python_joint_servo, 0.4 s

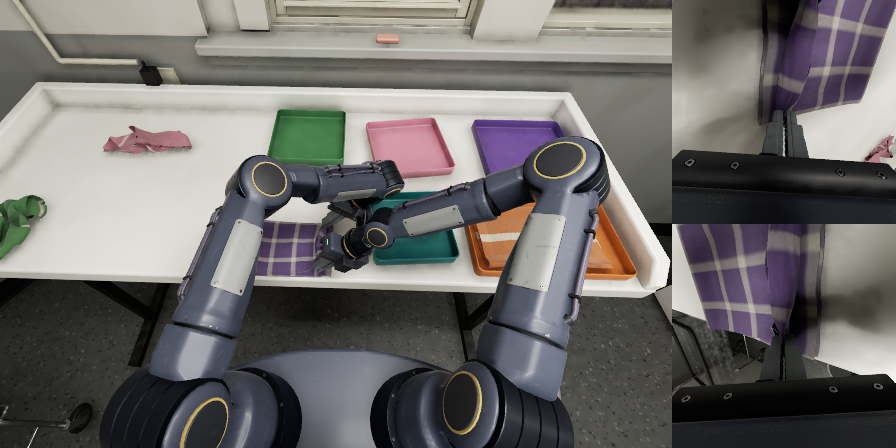R joints 16 65 33 112 -57 14 56, 400 39 28, 0 61 -79, 0 -79 -61, 3. L joints -14 88 34 56 -81 98 -117, 534 23 28, 1 62 -79, 0 79 62, 2. Torso joints 598. Base. Head 0 56. Camera 45 -1 749, 56 0 -83, 0 -100 0
right.servo_j([0.284, 1.126, 0.577, 1.951, -0.994, 0.245, 0.970])
right.gripper.move(0.003)
left.servo_j([-0.239, 1.534, 0.595, 0.981, -1.410, 1.717, -2.048])
left.gripper.move(0.002)
torso.move(0.598)
base.move(0.000, 0.000, 0.000)
head.move(0.001, 0.979)

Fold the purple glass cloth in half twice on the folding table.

right.servo_j([0.281, 1.134, 0.572, 1.946, -0.996, 0.242, 0.969])
right.gripper.move(0.000)
left.servo_j([-0.238, 1.537, 0.593, 0.980, -1.411, 1.714, -2.047])
left.gripper.move(0.001)
head.move(0.000, 0.979)
